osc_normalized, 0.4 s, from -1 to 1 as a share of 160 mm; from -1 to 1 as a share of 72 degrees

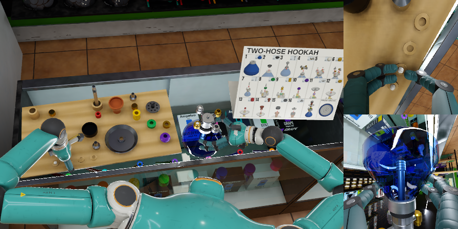R 408 32 86, 9 90 -42, -100 9 -2, 91, tips 0 -52 146, 12 63 147, -12 49 147. L 193 500 11, 0 0 -100, -72 -70 0, 12, tips 0 15 130, 12 -14 130, -12 -14 131. Base. Camera -257 95 1190, 54 6 -84, 22 -97 7

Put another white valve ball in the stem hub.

[0.000, 0.000, 0.000, 0.000, 0.000, 0.000, -0.21, 0.000, 0.000, 0.000, 0.000, 0.000, 0.000, 0.000, 0.000, 0.000, 0.002, 0.004, -0.004, 0.000, 0.000, 0.000, 0.97, 0.000, -0.033, 0.000, 0.000, 0.030, 0.001, 0.000, 0.029, 0.000, 0.000, 0.000, 0.000]
